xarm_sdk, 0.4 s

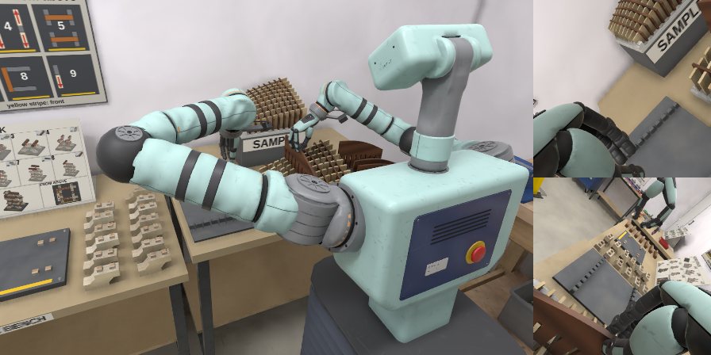R 525 -13 178, 0 7 -100, 7 100 7, 2, tips 13 31 105, 19 44 106, 3 46 105. L 461 242 221, 1 0 -100, -100 0 -1, 12, tips 13 -27 105, 18 -51 105, 3 -52 105. Base. Camera -317 493 658, 77 -36 -52, -40 -91 4
right.set_servo_cartesian([525.0, -12.9, 178.2, 176.2, -0.2, 175.8])
right.set_gripper_position(18)
right.move_thumb(13.3, 31.0, 104.6)
right.move_index(18.7, 44.4, 106.0)
right.move_middle(3.2, 46.3, 105.3)
left.set_servo_cartesian([461.4, 242.3, 220.9, -179.6, -0.1, -90.0])
left.set_gripper_position(125)
left.move_thumb(13.0, -27.1, 105.0)
left.move_index(18.3, -51.3, 105.0)
left.move_middle(3.1, -51.8, 105.2)
base.move(0.0, 0.0, 0.0)

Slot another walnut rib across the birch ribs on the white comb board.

right.set_servo_cartesian([525.0, -12.4, 169.3, 176.2, -0.2, 175.7])
right.set_gripper_position(0)
right.move_thumb(15.5, 43.1, 100.6)
right.move_index(17.4, 36.4, 102.9)
right.move_middle(3.6, 42.5, 103.2)
left.set_servo_cartesian([461.4, 242.0, 220.9, -179.6, 0.0, -90.1])
left.set_gripper_position(128)
left.move_thumb(13.1, -27.2, 105.0)
left.move_middle(3.0, -52.1, 105.5)
base.move(0.0, -0.2, 0.0)
